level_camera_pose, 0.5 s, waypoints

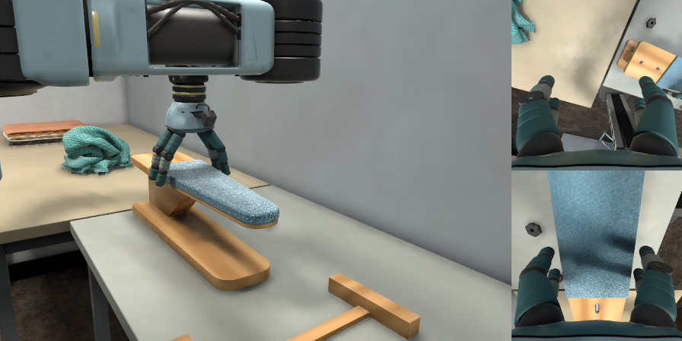R -121 199 755, -2 100 3, -84 0 -55, 112, tips 18 -66 131, 19 67 131, -19 66 131, -19 -66 131. L -331 18 979, 0 100 0, 79 0 -61, 112, tips 19 66 131, 19 -66 131, -19 -66 131, -19 66 131. Base. Camera 1115, 0 25 97, 100 -1 0
R470550439498600503416500445112t500500500i500500500m500500500r500500500 L417504495500600500579500439112t500500500i500500500m500500500r500500500 B500500500

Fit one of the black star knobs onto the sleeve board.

R472526434500600500416500445112r500499500
